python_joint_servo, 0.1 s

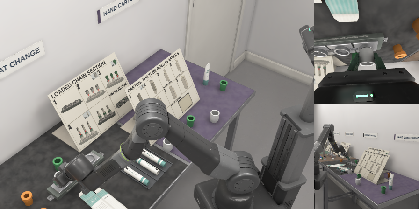R joints 18 55 81 -61 27 93, 674 -322 69, 32 -52 -80, 85 52 0, 43. Torso joints 501. Base. Camera 669 663 1307, -28 -69 -67, -93 37 2
arm.servo_j([0.311, 0.965, 1.416, -1.072, 0.465, 1.626])
arm.gripper.move(0.043)
torso.move(0.501)
base.move(0.000, 0.000, 0.000)

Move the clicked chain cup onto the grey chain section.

arm.servo_j([0.311, 0.970, 1.415, -1.070, 0.464, 1.625])
arm.gripper.move(0.033)
